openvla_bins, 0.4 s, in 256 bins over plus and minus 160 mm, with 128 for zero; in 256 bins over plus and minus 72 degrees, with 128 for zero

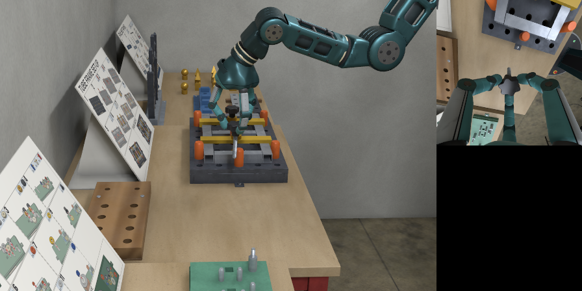R 41 -50 1336, -2 93 38, 98 9 -18, 33, tips 0 -24 152, 21 12 152, -22 13 152. Base. Camera 599, 1 -93 -37

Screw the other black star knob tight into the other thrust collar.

129 120 133 128 130 128 31 128 128 128 128 128 128 128 128 128 128 128 128
